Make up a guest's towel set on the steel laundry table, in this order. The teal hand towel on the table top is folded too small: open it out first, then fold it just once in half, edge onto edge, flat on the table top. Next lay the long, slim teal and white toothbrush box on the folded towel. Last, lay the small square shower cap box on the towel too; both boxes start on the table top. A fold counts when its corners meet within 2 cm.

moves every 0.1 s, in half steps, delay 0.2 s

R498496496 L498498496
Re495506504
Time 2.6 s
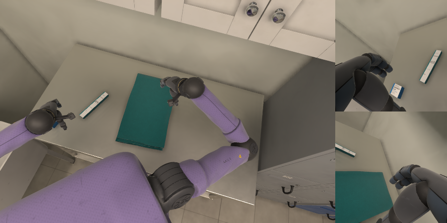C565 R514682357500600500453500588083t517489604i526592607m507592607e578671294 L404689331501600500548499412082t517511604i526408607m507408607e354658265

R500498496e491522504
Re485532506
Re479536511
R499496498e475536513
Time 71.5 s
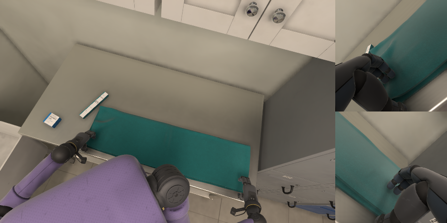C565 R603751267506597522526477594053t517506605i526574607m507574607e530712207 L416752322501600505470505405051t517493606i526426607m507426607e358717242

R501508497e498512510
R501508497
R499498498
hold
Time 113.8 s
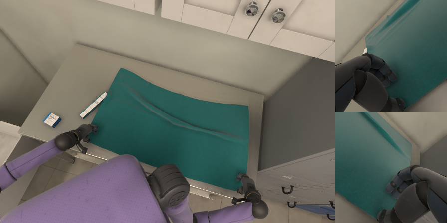C565 R603753271500600501527499596035t517514606i526565607m507565607e532729231 L416753332501600501463501407035t517485605i526434607m507434607e353693260

Rt500506500i500495500m500495500 L499500498t500495500i500505500m500505500
R500502496 L499502498
Rt500506500i500495500m500495500 Lt500495500i500505500m500505500
Rt500505500i500495500m500495500 Lt500496500i500505500m500505500
R499502498t500505500i500495500m500495500 Lt500496500i500505500m500505500
Rt500505500i500495500m500495500 Li500505500m500505500
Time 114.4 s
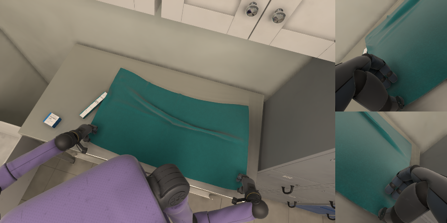C565 R603753271500600501527499596025t517520606i526561607m507561607e532729231 L416754332501600501463501407026t517481606i526439607m507439607e353693260

Rt500505500i500495500m500495500 Lt500496500i500505500m500505500
Rt500506500i500495500m500495500 L498504496t499496500i500505500m500505500
Rt500506500i500495500m500495500 Lt499496500i500505500m500505500
Rt500506500i500495500m500495500 Lt500495500i500505500m500505500
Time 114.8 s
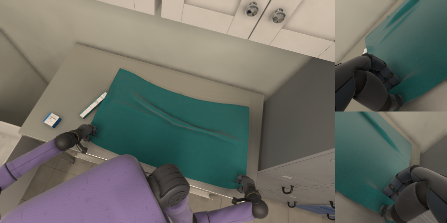C565 R603753271500600501527499596014t517525606i526555607m507555607e532729231 L416753332501600501463501407017t517477606i526445607m507445607e353693260

Rt500507500i500494500m500494500 Lt500495500i500505500m500505500
Rt500507499i500494500m500494500 Lt500495500i500505500m500505500
Rt500509499i500494499m500494499 Lt500494500i500505500m500505500
Rt499504499i500493499m500493499 Lt500493500i500506500m500506500
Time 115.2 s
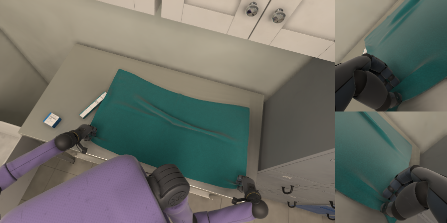C565 R603753271500600501527499596005t517529607i526550607m507550607e532729231 L416753332501600501463501407007t517474606i526451607m507451607e353693260

Ri500498499m500493499 Lt500492499i500506499m500506499
Rm500495499 L500504496t500496499i500507499m500507499
Rt501518494i500491495m500494497 Lt501483494i500509495m500506497
Rt502529488i500484491m500490495 Lt502471488i500516490m500510494
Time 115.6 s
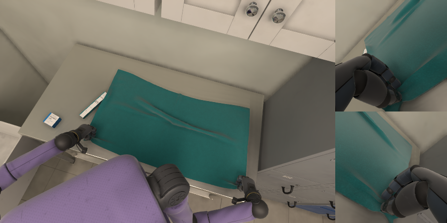C565 R603753271500600501527499596002t517529607i526546607m507546607e532729231 L417753332501600501463501407001t517472607i526456608m507456608e353693260

R500496496t504537481i500478486m500487493 L498498496t504463481i500521485m500513492
R500484496 L498484496t504464482i500521486m500512493e494486502
R501472497 L499472498e493480503
R499466498 L499466498e493480503
R499472498 L499470498
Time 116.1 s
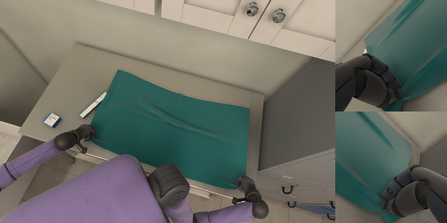C565 R603751271500600501527499596000t517533606i526546607m507546607e533729231 L416751332500600501463501407000t517469606i526456607m507456607e353690260

hold
R501494497
hold
hold
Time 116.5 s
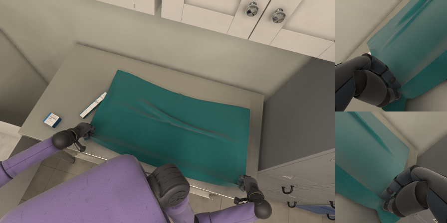C565 R603747271500600501527499596000t517533606i526546607m507546607e534728230 L416747332500600501463501407000t517469606i526456607m507456607e352688261

hold
hold
R500498496
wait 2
R501498497
hold
L500496496
R499496492 L501496491
R498494486 L498494486500498500500
R499492477498500501500 L497492473500496500500
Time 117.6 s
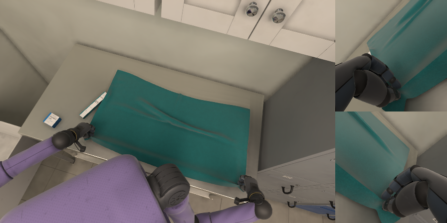C565 R603747271500600501527499596000t517533606i526546607m507546607e534728230 L417747331500600501463501407000t517469606i526456607m507456607e352689260

R498488470 L499488463
R498480466499500498500e499500498 L501480456500496500500
R499472468498500496500 L500470454
R500458474498500494500 L500454459500496500500
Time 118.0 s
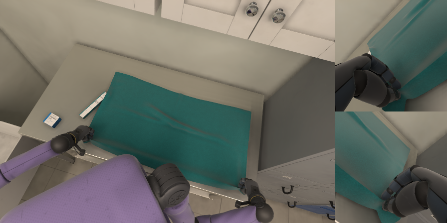C565 R603745265500600500527500596000t517533606i526546607m507546607e534727228 L417745326500600501465501406000t517469606i526456607m507456607e348689257

R501444478497500493500 L502440464
R504430485497500488500e516484487 L502430469498498501500e485462500
R505422491496500486500e524482490 L502422473498498501500e486454504
R504418494496500486500e528478488 L503416477500498500500e489454505
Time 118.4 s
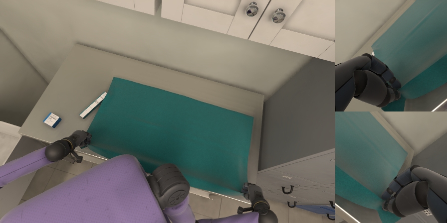C565 R603735260505600498527500596000t517533606i526546607m507546607e536724225 L417735317500600501467501405000t517469606i526456607m507456607e344684255

R503418497496500486500e528470475 L503418477500496500500e491456504
R503418497496500486500 L501418482
R503420497496500486500 L503418488500498500500
R504422498497500484500 L504420494
